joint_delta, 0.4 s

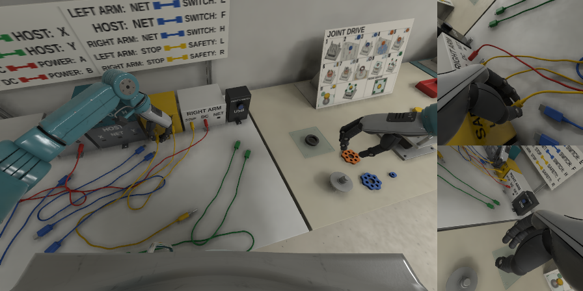R joints 63 95 -66 121 106 -48 -32, 375 -356 172, 0 0 -100, 64 77 0, 28, tips 16 26 125, 24 68 125, 6 69 125. L joints 57 35 -54 83 69 -84 -38, 501 219 53, -10 33 -94, -26 90 35, 8, tips 15 -34 125, 24 -57 125, 6 -57 125. Torso joints 352. Base. Head 0 55. Camera 125 0 547, 57 0 -82, 0 -100 0

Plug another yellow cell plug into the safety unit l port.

R500500500500500500499501t500500500i500500500m500500500 L503498500492500501494492t504475491i498512495m499510495 B500500500
